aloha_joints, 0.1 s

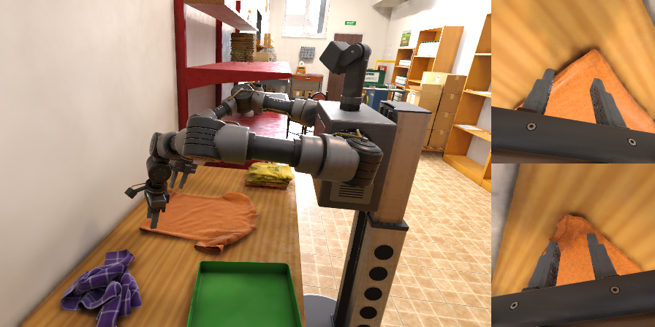R joints 100 14 -127 73 -42 8 20, 694 -148 849, 30 16 -94, -66 -67 -33, 35. L joints 99 11 -119 68 -58 10 5, 678 147 854, 21 -6 -98, 56 -81 17, 47. Torso joints 680. Base. Camera 270 978 1414, 10 -93 -36, -99 -12 4
[1.721, 0.197, -2.085, 1.180, -1.004, 0.168, 0.092, 0.42, 1.754, 0.249, -2.216, 1.268, -0.740, 0.143, 0.348, 0.32, 0.680, 0.000, 0.000, 0.000]

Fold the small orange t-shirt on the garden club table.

[1.734, 0.206, -2.118, 1.199, -0.956, 0.167, -0.033, 0.39, 1.766, 0.227, -2.249, 1.259, -0.730, 0.166, 0.201, 0.32, 0.680, 0.000, 0.000, -0.001]
